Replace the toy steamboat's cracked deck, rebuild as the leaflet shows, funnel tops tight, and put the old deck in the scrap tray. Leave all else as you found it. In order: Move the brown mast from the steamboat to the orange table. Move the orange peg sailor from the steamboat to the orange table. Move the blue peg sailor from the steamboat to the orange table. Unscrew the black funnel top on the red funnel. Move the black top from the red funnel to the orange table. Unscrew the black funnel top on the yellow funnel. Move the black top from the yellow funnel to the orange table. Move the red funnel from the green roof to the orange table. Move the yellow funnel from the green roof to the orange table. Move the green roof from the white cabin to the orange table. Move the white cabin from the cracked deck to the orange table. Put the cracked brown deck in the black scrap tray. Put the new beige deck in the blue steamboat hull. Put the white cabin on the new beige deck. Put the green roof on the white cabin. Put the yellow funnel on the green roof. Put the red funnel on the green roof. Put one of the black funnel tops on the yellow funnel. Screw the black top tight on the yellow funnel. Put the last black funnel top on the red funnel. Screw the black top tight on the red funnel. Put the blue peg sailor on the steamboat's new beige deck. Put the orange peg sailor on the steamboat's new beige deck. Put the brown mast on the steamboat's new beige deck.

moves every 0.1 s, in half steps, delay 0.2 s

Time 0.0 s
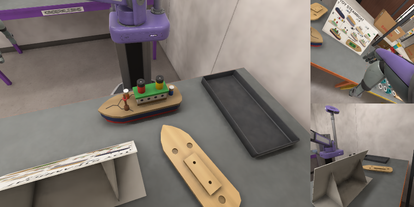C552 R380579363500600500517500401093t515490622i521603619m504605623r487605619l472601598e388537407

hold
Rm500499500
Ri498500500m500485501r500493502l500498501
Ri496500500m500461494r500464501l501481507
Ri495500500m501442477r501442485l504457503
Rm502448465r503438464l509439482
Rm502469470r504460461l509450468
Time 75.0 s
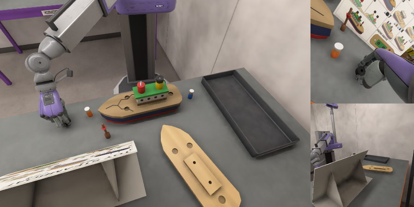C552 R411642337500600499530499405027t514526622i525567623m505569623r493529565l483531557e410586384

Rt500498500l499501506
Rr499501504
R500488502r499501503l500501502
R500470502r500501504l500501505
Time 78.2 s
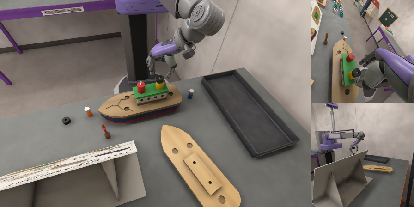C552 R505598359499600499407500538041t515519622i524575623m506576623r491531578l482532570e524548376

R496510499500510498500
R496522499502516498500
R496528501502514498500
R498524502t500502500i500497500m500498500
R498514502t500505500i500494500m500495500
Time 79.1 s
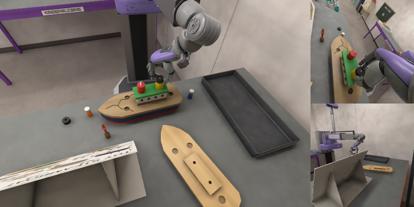C552 R505604359500600500411500545032t515524622i524570623m506571623r491531578l482532570e523553374

Rt500504500i500494499m500495500
Rt500499500i500494499m500495500
Ri500499500m500495500
Rt501509498i499496500m500497499r500500499l501500500
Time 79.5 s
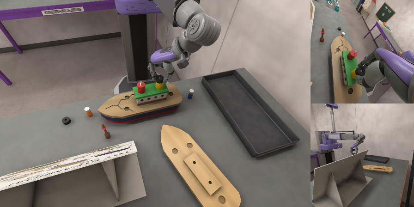C552 R505604359500600500411500545025t515525622i524564623m506565623r491531578l482532570e523553374

Rt502518495i498493499m500494497r500499496l501499497
Rt502518495i499492498l502499496
Rr500499496
Rt501517495i499491498m499492497r500499496l502500496
R498498502498476500500r500499496l501500496
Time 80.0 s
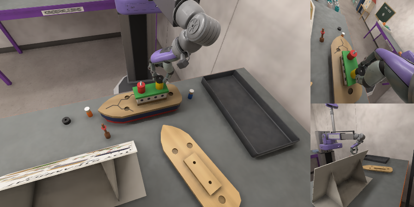C552 R505604359500600500411500545022t515527622i524563623m506565623r492530575l483531567e523553374

R498498502498432500500t501518495i498490498r500499496
R498498502500398500500r500499496l501499496
R498498502500384500500t501519494i498489498m500491497r500499496l501500496
R498498502498382500500t501522492i498489497m500490496r500499496
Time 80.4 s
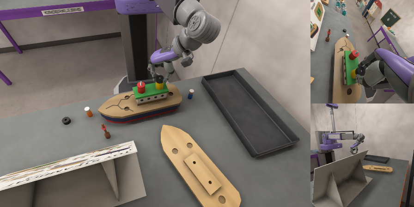C552 R505604359501600500402501518022t515527622i524563623m506564623r492529571l483531562e523553384

R497498504498382500500t502523492i498488497r500499496l500500497
R497498504498380500500r500500496
R497498504498382500500
R497498504496382499500t501523492r500500497
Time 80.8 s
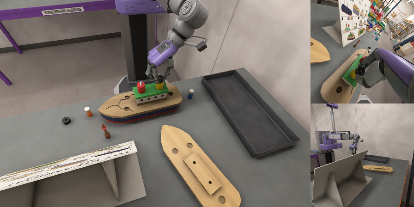C552 R505604359501600501419501441021t516527622i524563623m506564623r492528567l484531558e514552403

R497498504496382497500
R495498503498382498500
R495498503498384498500
R496498501498382498500
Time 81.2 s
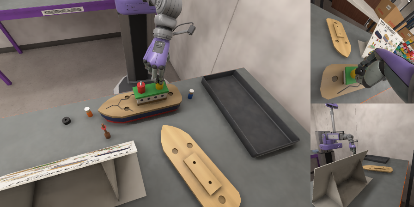C552 R505604359500600501487501401021t516528622i524563623m506564623r492528565l483531557e497552411

R496498501498382498500
R496498501498382498500t500521492r500501498
R496498501501382496500
R496498501501380496500
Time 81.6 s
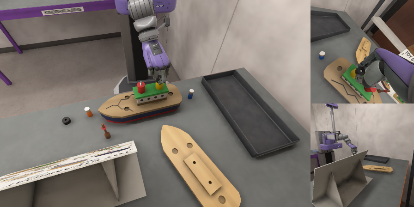C552 R505604359499600500563501422021t516528622i524564623m506564623r492528565l483531557e482552402

R496498499500380498500
R496498499500380498500
R496498499502380498500
R496498499502382500500
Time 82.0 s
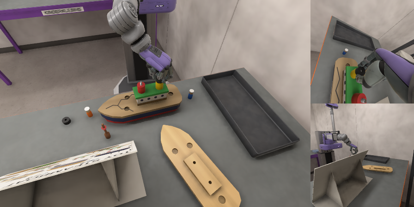C552 R505604359500600499600500492021t515528622i524563623m506564623r492529564l483531557e477553381

R496498499502382500500
R498498500502404500500t500511497i499493499m500494498
R498498498504442501500t501500500i500501500m500499500r500500501
R498498500502480500500t500499500m500501500r500499500
